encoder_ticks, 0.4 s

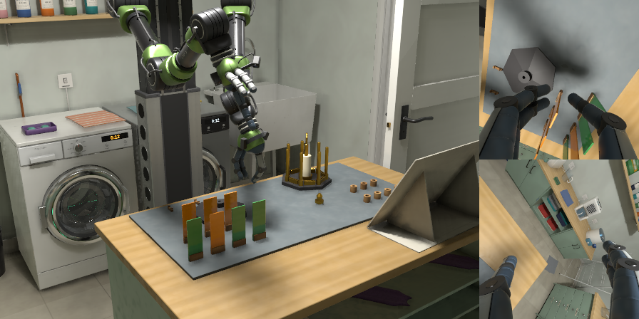R joints 2 51 74 15 -107 23, 845 -226 1294, 80 -4 -59, 53 -42 74, 126, tips 0 -75 146, 12 74 147, -12 74 147. L joints -33 32 66 -26 -77 -130, 611 -77 1015, -12 -2 -99, 95 28 -12, 26, tips 0 22 145, 12 -22 147, -12 -21 147. Torso joints 787. Base. Camera 1845 -883 1573, -80 50 -32, 54 84 -2
2074,2623,2886,2219,827,2310,126,0,-75,146,12,74,147,-12,74,147,1675,2418,2801,1755,1170,567,26,0,22,145,12,-22,147,-12,-21,147,787,0,0,2048

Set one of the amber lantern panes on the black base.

2073,2623,2887,2218,826,2310,126,0,-75,146,12,74,147,-12,74,147,1622,2517,2582,1771,1340,522,26,0,21,146,12,-22,147,-12,-21,147,787,0,0,2048
